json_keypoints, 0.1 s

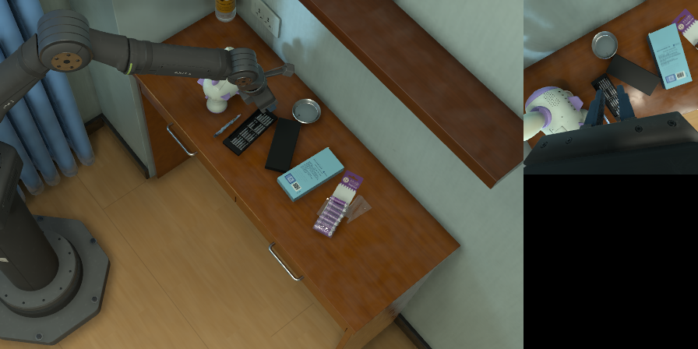R 273 -729 152, 20 -30 -93, -83 -56 0, 24. Camera -712 -754 1701, 45 1 -89, 11 -99 4
{"arm": {"points": [248.6, -692.4, 263.7, 291.2, -716.4, 151.9, 254.9, -741.1, 152.0]}}

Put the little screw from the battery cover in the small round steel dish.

{"arm": {"points": [246.5, -689.7, 266.9, 288.8, -713.1, 155.0, 252.6, -737.8, 155.0]}}
